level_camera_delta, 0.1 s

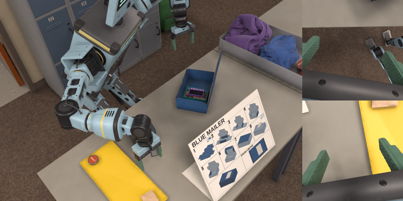R -102 1075 691, 9 99 -10, -77 0 -64, 88. L 92 1017 1424, 7 99 -12, -88 0 -48, 110. Base. Camera 1188, -7 72 70, 100 9 0

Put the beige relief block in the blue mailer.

R473508445498507498500 L500500500 B500500500
